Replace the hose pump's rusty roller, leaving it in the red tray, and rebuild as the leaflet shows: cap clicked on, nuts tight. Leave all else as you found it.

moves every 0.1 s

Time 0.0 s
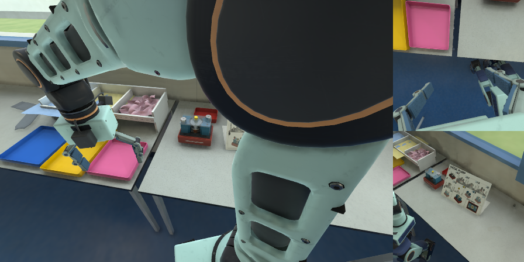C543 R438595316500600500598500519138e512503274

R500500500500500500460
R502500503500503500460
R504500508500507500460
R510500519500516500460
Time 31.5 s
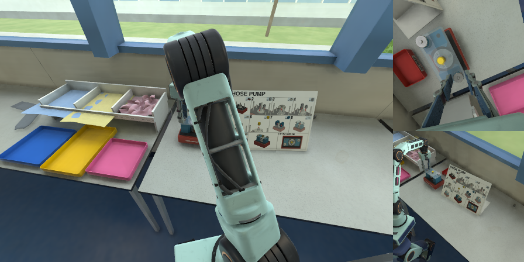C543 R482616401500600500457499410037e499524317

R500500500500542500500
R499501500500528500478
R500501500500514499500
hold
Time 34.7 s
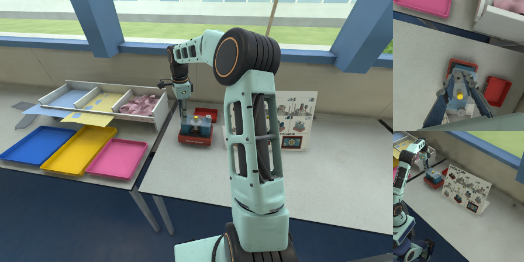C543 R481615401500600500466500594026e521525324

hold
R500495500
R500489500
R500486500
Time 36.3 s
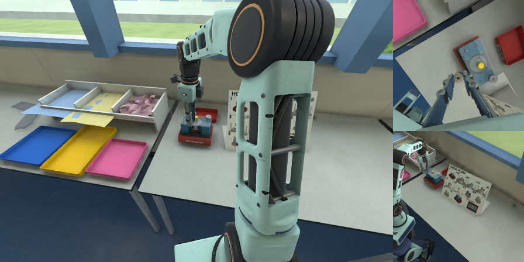C543 R493609383500600501545499589026e523512306

R527509462499553500500
R526516461499553500500
R525522462499552500500
R523532465499548500500
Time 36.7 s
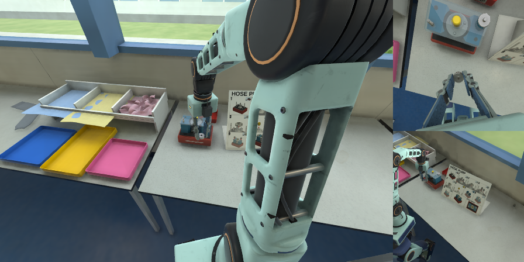C543 R504617367500600500595500531026e524506292

R521541470499542500500
R516548477500532499500
R511551484500523499500
R506549491500513500500
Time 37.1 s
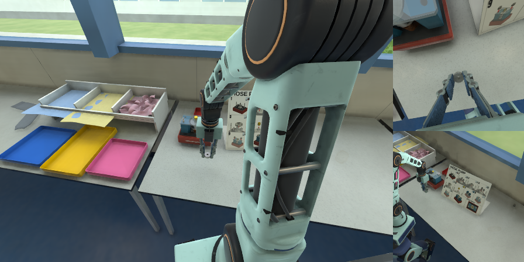C543 R511638358500600500599500487026e524506294

R503543495500506500500
R502530498500503500500
R501517500
R500508500
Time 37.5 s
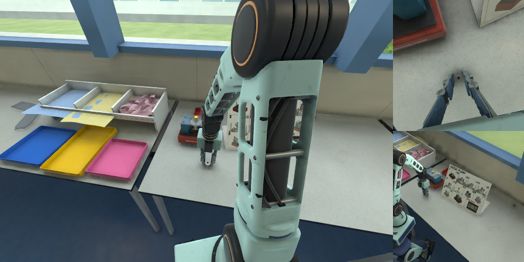C543 R511650357500600500599500483026e523510303

R500504500
hold
hold
R499501500
R499500500500499500515
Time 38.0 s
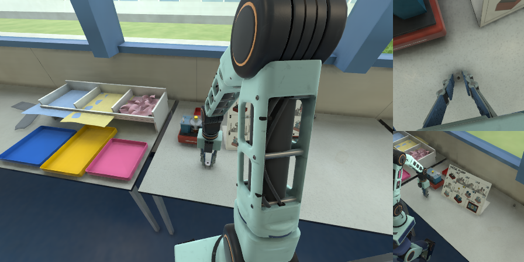C543 R511650357500600500599500484026e522511304

hold
hold
hold
R500498500
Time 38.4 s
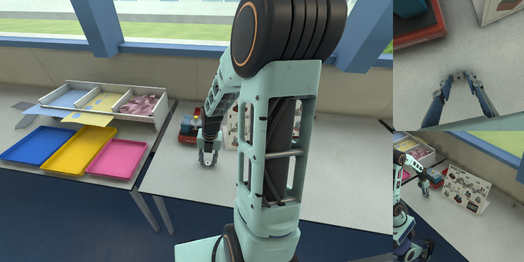C543 R511650357500600500599500484041e522511304

R500491500
R500482500500501500500
R500467501500503500500
R500454505500507500500
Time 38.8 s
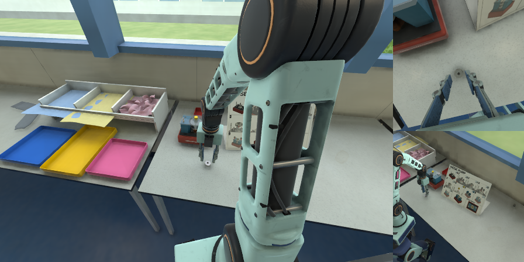C543 R511639357500600500598500481041e523508297

R501448512500517500500
R501446520500529500500
R501453528500541500500
R501460535499551500500
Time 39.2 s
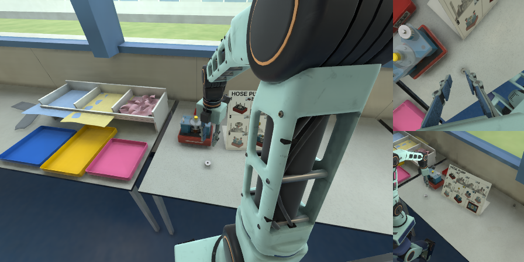C543 R512618367500600501578500437041e523505290

R502472538499555500500
R501481540500556500500
R501488539501556500500
R502492539501557500500
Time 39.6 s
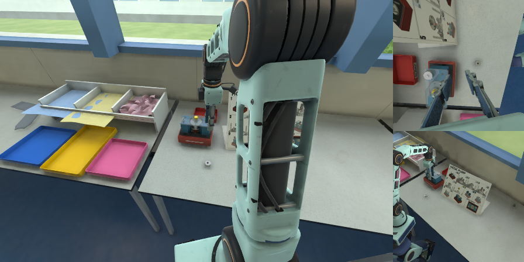C543 R512610384500600500506500400041e520509300

R502496539501557500500
R501498539501556500500
R501501537501553500500
R501503533501547500500
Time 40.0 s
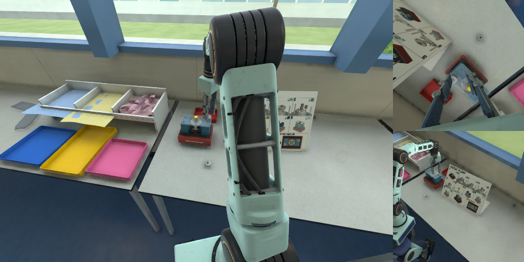C543 R513609400500600499431500427041e515517313

R501506523501534500500
R501507514501521500500
R500504507501509500500
hold
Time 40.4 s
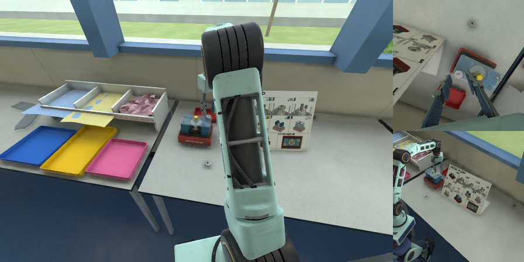C543 R513612406500600500414500448041e513522320

hold
hold
R500506500
R500512500
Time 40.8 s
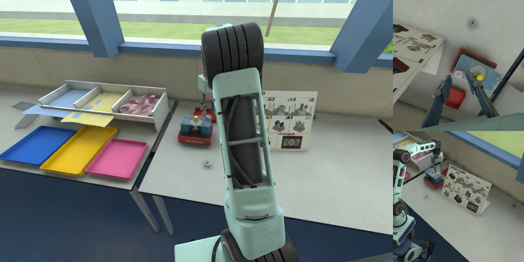C543 R513613406500600500415500448041e513522320

R500514500
R500511500e503501503
R500507500
R501504500500500500474
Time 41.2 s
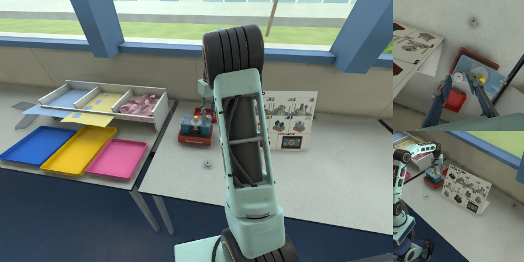C543 R513617406500600500415500448041e513523321

hold
R500501500
hold
hold
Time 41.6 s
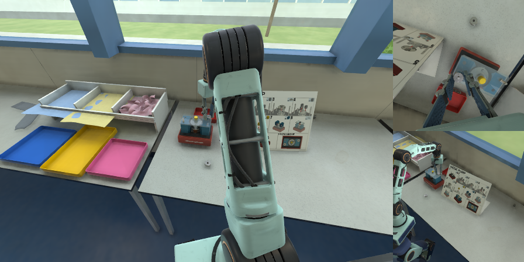C543 R513618406500600500415500448028e513523321

hold
R500500500500499500500
R500500500500491500500
R500500500500479500500
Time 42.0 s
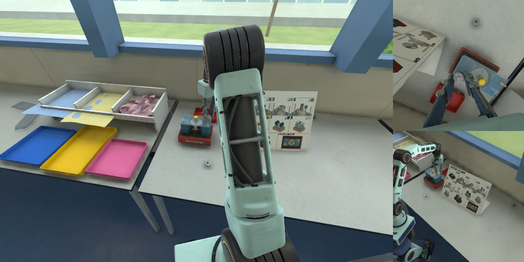C543 R513618406500600500420500440027e514523321

R500500500500464500500
R500500500500450500500
R500500500500445500500
R500500500500443500500
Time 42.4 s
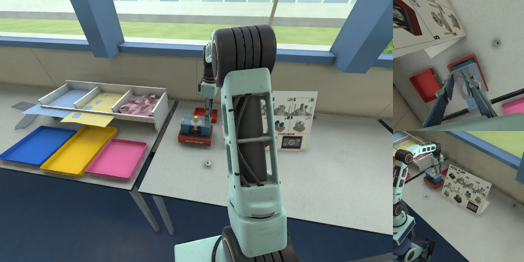C543 R513618406500600500480500402027e517522321

R500500500500442500500
R500500500500442500500
R500500501499441500500
R500500501499443499500
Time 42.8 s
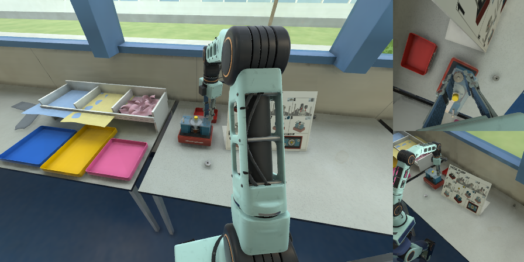C543 R513617406500600500561500421027e522522322

R500500501500443499500
R500500501500442500500
R500500501499442500500e515503503
R500500501499442500500
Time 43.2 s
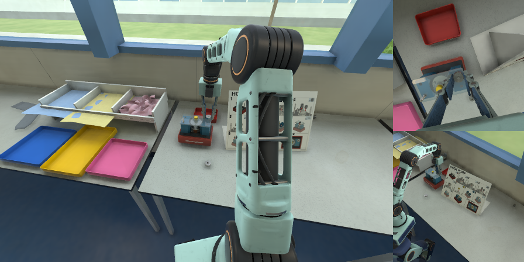C543 R513617406500600500600500495027e528522322

R500500501500442500500
R500500501500442500500
R500500501500443500500
R500500501500441500500
